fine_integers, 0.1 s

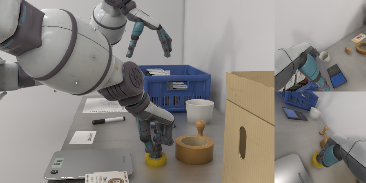R 731 -216 26, 3 1 -100, 86 51 3, 0, tips 21 51 153, 26 63 155, 8 56 79. L 753 133 278, 0 0 -100, -100 0 0, 119, tips 21 13 152, 30 -130 154, 6 -130 154. Camera 611 -990 361, 9 98 -20, 100 -9 -1
73125,-21618,2589,15465,27034,353,0,2091,5077,15263,2561,6285,15464,849,5569,7850,75295,13306,27786,22215,-22207,4,11900,2137,1350,15194,2994,-12959,15360,580,-13010,15448

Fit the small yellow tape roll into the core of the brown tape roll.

73121,-21712,3989,15498,27010,468,0,2185,5116,15245,2564,6213,15473,849,5469,8650,75315,13267,27785,22216,-22203,-8,11900,2137,1350,15194,2994,-12959,15360,580,-13010,15448
